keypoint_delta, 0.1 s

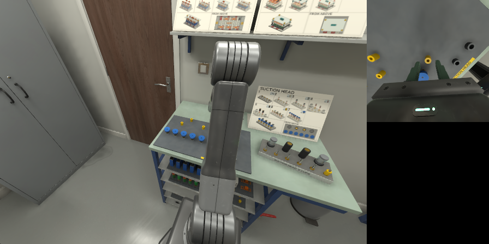R 226 591 572, 1 100 0, 25 0 -97, 40. Base. Camera 1533, 0 63 78, 100 0 0

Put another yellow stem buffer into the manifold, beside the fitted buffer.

R500507499500499501499500501 B500500500
